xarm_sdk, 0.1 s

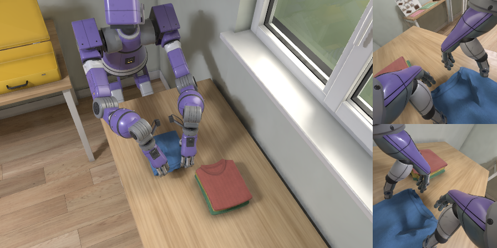R 649 -61 866, -29 5 -95, 92 29 -27, 80, tips 15 -1 125, 21 94 125, 4 94 125, -13 95 122. L 651 47 867, -29 -6 -96, -93 27 26, 80, tips 15 1 124, 21 -94 126, 4 -95 126, -13 -95 122. Base. Camera 1342 -269 2013, -57 27 -77, 39 92 3
right.set_servo_cartesian([649.0, -60.9, 865.8, -164.5, -7.7, 105.2])
right.set_gripper_position(705)
right.move_thumb(15.0, -0.6, 124.5)
right.move_index(21.2, 94.0, 125.4)
right.move_middle(4.0, 94.2, 125.5)
right.move_ring(-12.6, 95.0, 121.7)
left.set_servo_cartesian([651.1, 47.3, 866.8, 164.6, -7.7, -103.9])
left.set_gripper_position(707)
left.move_thumb(14.8, 0.5, 124.4)
left.move_index(20.9, -94.1, 125.8)
left.move_middle(3.6, -94.6, 125.7)
left.move_ring(-12.7, -95.0, 121.9)
base.move(0.0, 0.0, 0.0)

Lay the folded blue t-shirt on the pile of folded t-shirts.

right.set_servo_cartesian([649.0, -60.9, 854.8, -164.4, -7.7, 105.2])
right.set_gripper_position(706)
right.move_thumb(15.1, -0.5, 124.5)
right.move_index(21.1, 94.6, 125.2)
right.move_middle(4.0, 94.9, 125.4)
right.move_ring(-12.6, 95.2, 121.6)
left.set_servo_cartesian([651.9, 46.8, 855.8, 164.6, -7.7, -103.9])
left.move_thumb(14.9, 0.4, 124.4)
left.move_index(20.9, -94.3, 125.7)
left.move_middle(3.6, -94.8, 125.8)
left.move_ring(-12.6, -95.2, 121.9)
base.move(-0.1, 0.0, 0.0)
